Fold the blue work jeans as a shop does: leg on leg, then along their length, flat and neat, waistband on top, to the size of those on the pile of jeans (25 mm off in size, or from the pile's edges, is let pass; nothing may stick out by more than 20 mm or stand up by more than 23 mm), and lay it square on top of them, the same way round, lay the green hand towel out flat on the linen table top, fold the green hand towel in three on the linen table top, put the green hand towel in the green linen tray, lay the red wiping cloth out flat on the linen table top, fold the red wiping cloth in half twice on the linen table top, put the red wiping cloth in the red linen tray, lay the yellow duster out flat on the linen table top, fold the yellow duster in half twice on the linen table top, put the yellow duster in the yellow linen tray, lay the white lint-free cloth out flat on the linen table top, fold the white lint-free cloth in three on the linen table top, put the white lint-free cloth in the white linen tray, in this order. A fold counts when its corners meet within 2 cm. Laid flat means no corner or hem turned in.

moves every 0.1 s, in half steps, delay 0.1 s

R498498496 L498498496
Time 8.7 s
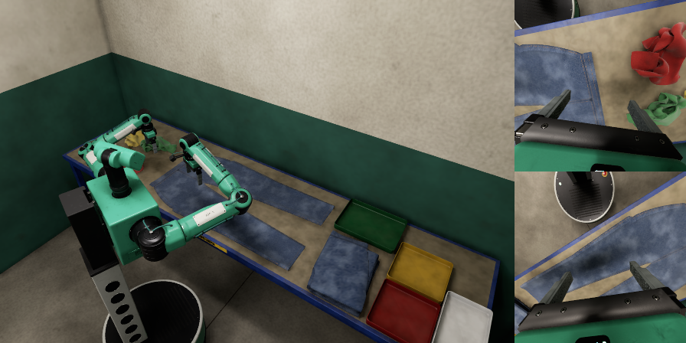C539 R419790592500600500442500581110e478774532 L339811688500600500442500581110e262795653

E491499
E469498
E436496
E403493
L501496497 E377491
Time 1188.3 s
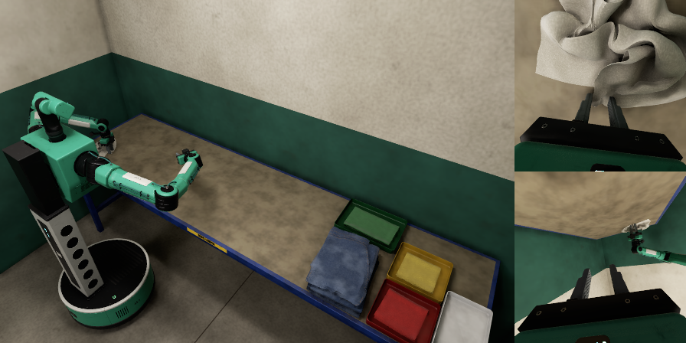C539 R386808670447531579417500445036e397773537 L241867756500600500512500599025e155781738

L499504498500500500495
hold
L496506498500500500494
L496504498
L496504498500500500495
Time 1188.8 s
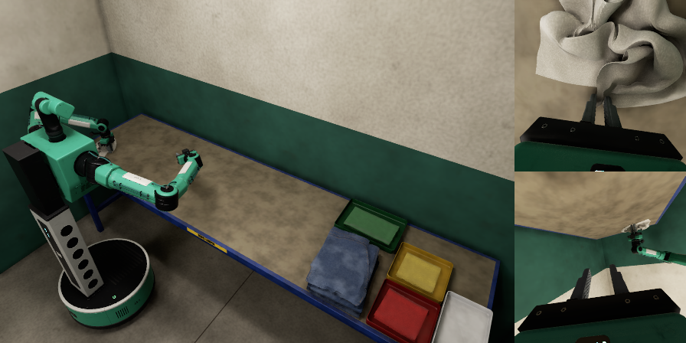C539 R386808670447531579417500445036e397773537 L241867756500600500512500599015e155781738

hold
L499504498500500500497
hold
L499506498498500501495
hold
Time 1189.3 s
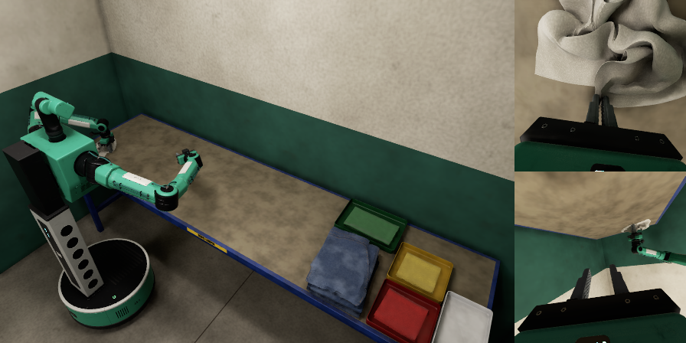C539 R386808670447531579417500445036e397773537 L241867756500600501512499599002e155781738

L496504498
hold
hold
L499504498
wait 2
L497484500499498496500
L497460500500498493500
L499436498499498491500
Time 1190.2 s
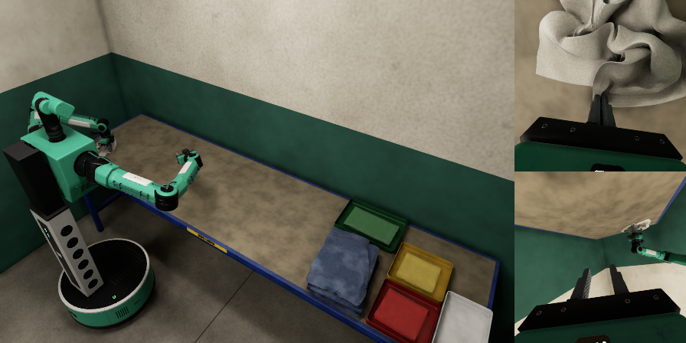C539 R386808670447531579417500445036e397773537 L241867756500600500511500599002e154781738

L499422498499496491500
L502416499499496491500
L506416498499496488500
L517418496499492484500
L527422496501488480500
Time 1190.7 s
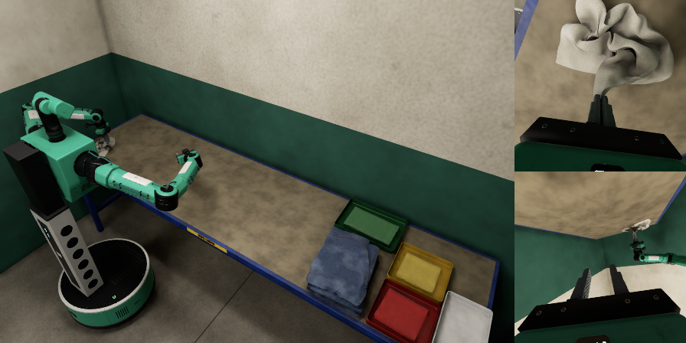C539 R386808670447531579417500445036e397773537 L241849756508600500508500600002e147775734

L535424495502486479500
L540422494501486477500e497478500
Re502496503 L541426493501484477500
L544424494503484476500
L544426494503486476500
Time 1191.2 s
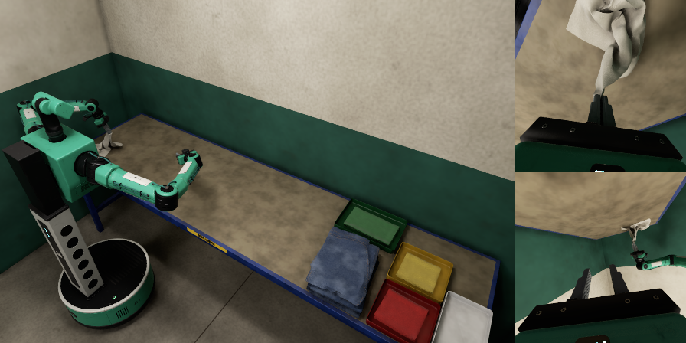C539 R386808670447531579417500445036e397772537 L251825755529596503495498600002e145770732

L543426495501486477500
L543424495501484477500
L544424494503484476500
L546426492503484476500
L546426492504484478500
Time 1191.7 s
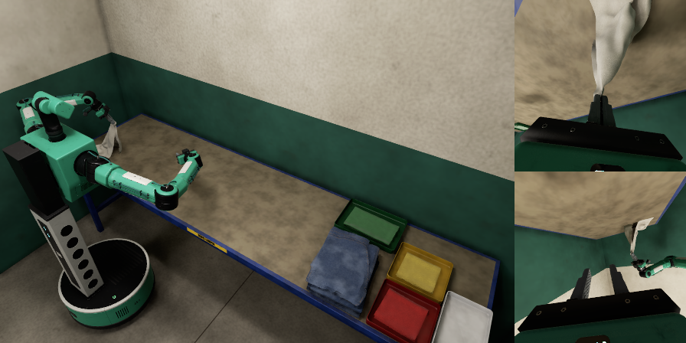C539 R386808670447531579417500445036e397772537 L263805754548587511480499598002e146768733

L549428490505484479500
L551432489507484483500
L552434491510484483500
L554434487510482483500
L555436484510482483500
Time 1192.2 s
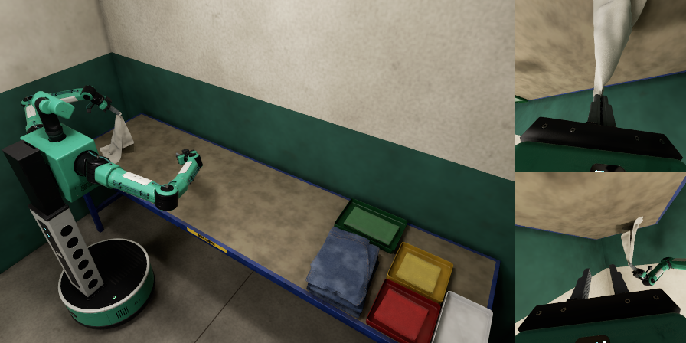C539 R386808670447531579417500445036e397772537 L277787752560577524465498594002e154765738

L554438487510484483500
L554434487510484483500e559470525
L553436485509482484500
L553436485509482484500
L554436487510484483500
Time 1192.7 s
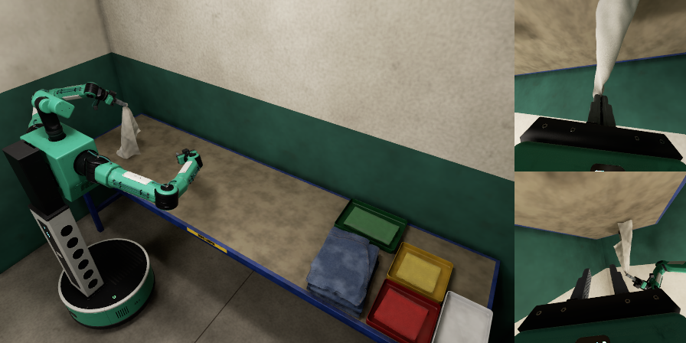C539 R386807670447531579417500445036e397771537 L293770748565565540450497587002e169758745

L552436488511484485500
L551434486511482485500e577464512
L551434486510482483500e578462507
L551436486510482483500e578466504
L552434488510482483500e580464500
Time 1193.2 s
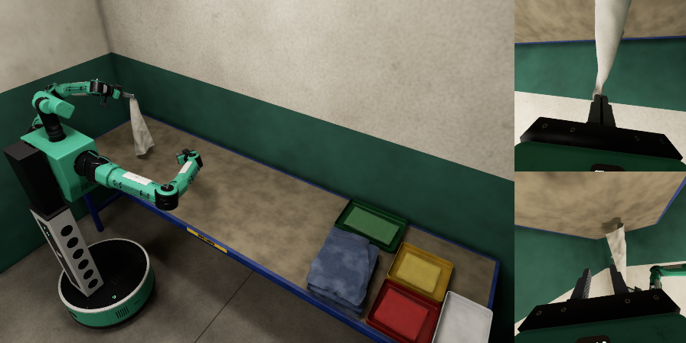C539 R386808670447531579417500445036e397772537 L308753745566551556436497577002e189750749

L548436488510484486500
L539448490508488487500
L526462492506490491500
L510480498504494495500
hold
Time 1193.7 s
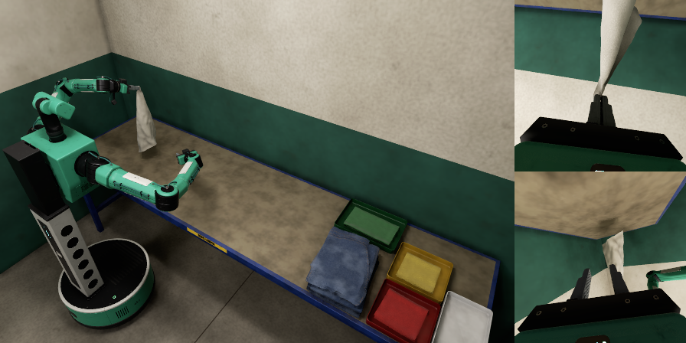C539 R386808670447531579417500445036e397773537 L320738742563538568427500568002e207741748

hold
hold
hold
hold
L496498498
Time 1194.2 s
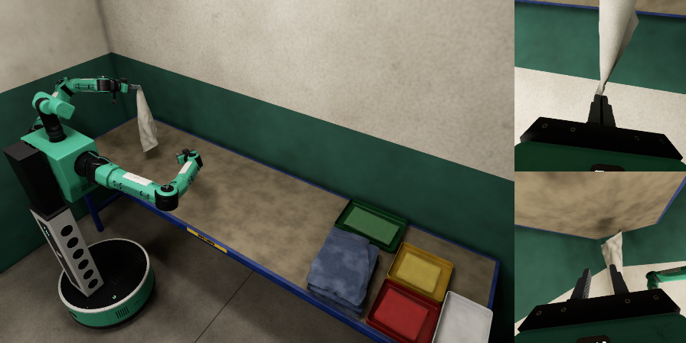C539 R386808670447531579417500445036e397773537 L321737742562537569426500567002e208741748

L494498499
hold
hold
hold
hold
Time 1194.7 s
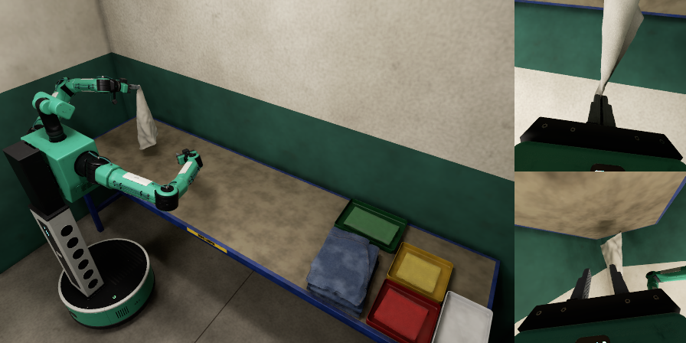C539 R386808670447531579417500445036e397773537 L320737742562537569426500567002e208741748

hold
hold
hold
hold
hold
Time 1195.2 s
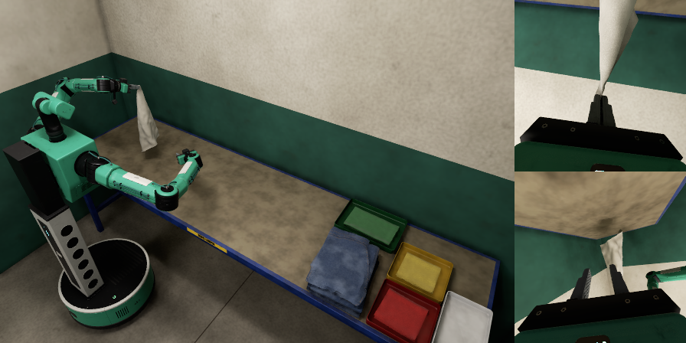C539 R386808670447531579417500445036e397773537 L320737742562537569426500567002e208741748

hold
hold
hold
hold
hold
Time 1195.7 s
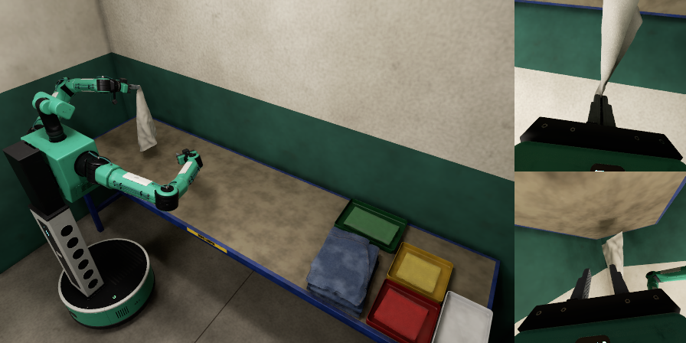C539 R386808670447531579417500445036e397773537 L320737742562537569426500567002e208741748

hold
hold
hold
hold
hold
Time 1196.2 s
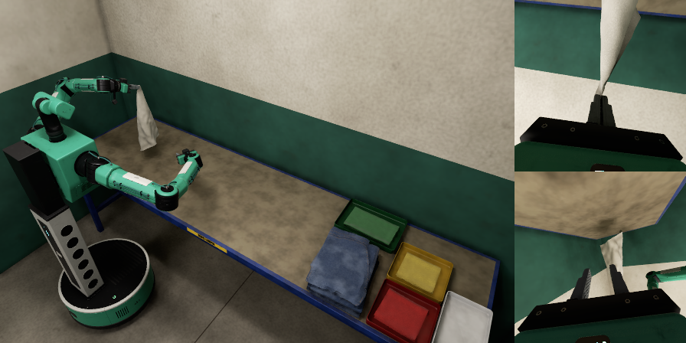C539 R386808670447531579417500445036e397773537 L320737742562537569426500567002e208741748

hold
hold
hold
hold
hold
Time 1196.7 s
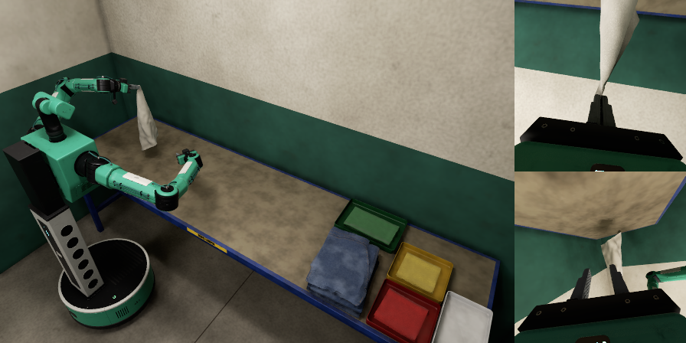C539 R386808670447531579417500445036e397773537 L320737742562537569426500567002e208741748

hold
hold
hold
hold
hold
